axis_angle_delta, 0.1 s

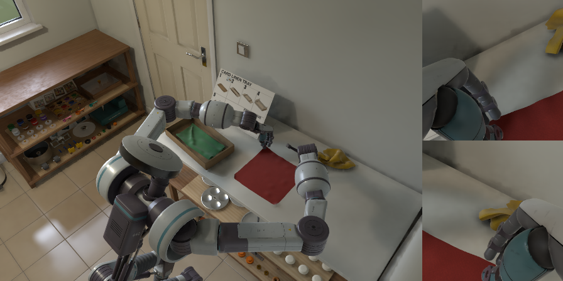R 881 -246 867, -7 15 -99, 100 4 -7, 10, tips 21 43 153, 30 73 154, 6 74 154. L 871 -2 866, -6 -16 -98, -100 -4 7, 9, tips 21 -44 153, 30 -74 154, 6 -73 154. Base. Camera -259 -816 2293, 47 53 -71, 71 -70 -6

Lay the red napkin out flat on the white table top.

right position: -0.6 -0.3 1.3; rotation: 0.00 -1.00 0.00 2.5; gripper: 1.5; thumb: 0.0 -0.1 0.0; index: 0.0 0.1 0.0; middle: 0.0 0.1 0.0
left position: -0.6 0.3 1.4; rotation: 0.26 -0.96 0.00 2.7; gripper: 1.6; thumb: 0.0 0.3 0.0; index: 0.0 -0.1 0.0; middle: 0.0 -0.2 0.0
base: 0.0 0.0 0.0
